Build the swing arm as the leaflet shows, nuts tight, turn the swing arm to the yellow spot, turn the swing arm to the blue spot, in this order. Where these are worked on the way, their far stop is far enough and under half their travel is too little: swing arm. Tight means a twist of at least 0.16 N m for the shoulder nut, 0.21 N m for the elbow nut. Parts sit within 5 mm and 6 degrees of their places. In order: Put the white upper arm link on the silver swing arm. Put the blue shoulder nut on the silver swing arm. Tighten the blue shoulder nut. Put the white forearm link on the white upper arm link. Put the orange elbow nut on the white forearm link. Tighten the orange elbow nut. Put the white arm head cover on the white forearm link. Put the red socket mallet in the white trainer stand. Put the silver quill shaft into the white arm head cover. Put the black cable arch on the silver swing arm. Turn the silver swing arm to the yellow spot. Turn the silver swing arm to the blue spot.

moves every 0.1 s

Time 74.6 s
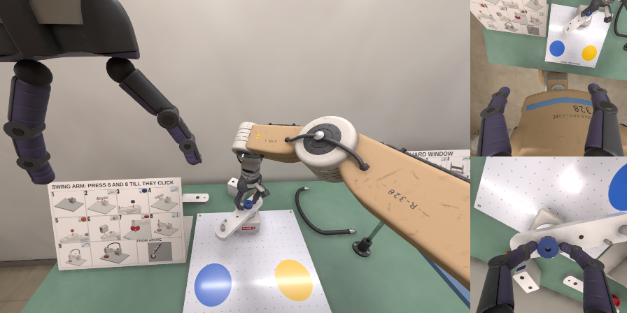C536 R512631357500600500415500447036t500473646i500526647e540541312 L469528287500600500598500522126t500575646i500426647e441473233

R501499498500523500500t500501500i500494500
R500499498500527500500t500505499i500492498
R500498498500528500500t500517494i500474489
R501498497500528500500t500529487i500460478
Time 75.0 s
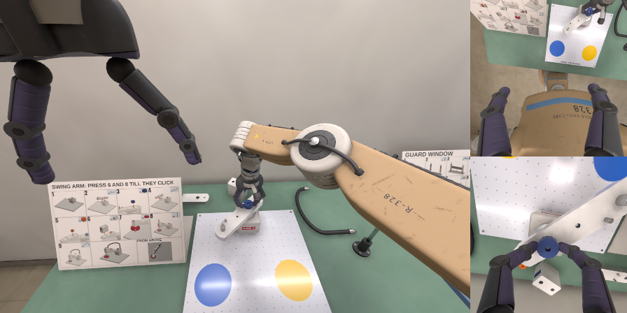C536 R512631357500600500401499487029t500476646i500522646e538544311 L469528288500600500598500522126t500575646i500426647e441473233

R502498497500528500500t500532484i500456473
R502498496500528500500t500532484
R501497496500528500500t500531485i500456473e495503498
R501497496500527499500e496501498
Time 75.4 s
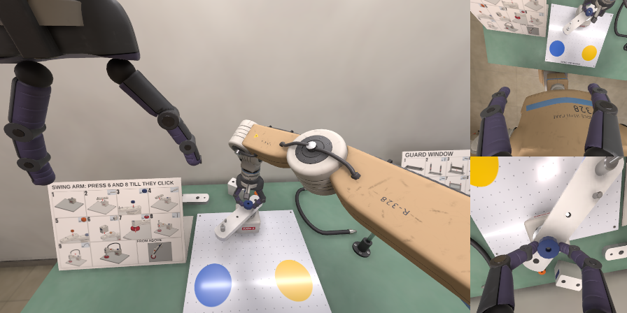C536 R512631357499600500404500529028t500477645i500522646e536547310 L469529287500600500598500521126t500575646i500426647e441473232

R501497497500527499500e497500499
R501497497500528500500
R501497497500528500500e497502498
R501497497501528500500
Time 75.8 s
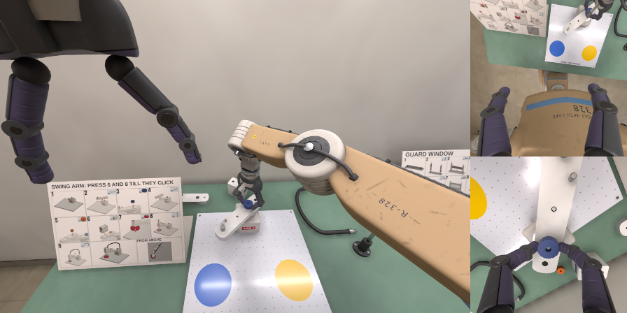C536 R511631357500600500424500565028t500477645i500522646e535547310 L469528287500600500598500522126t500575646i500426647e442473232

R501497497501528500500e500499500
R501497497500528500500e499499499
R501498497500528500500e497501499
R501497497500528500500e498502499
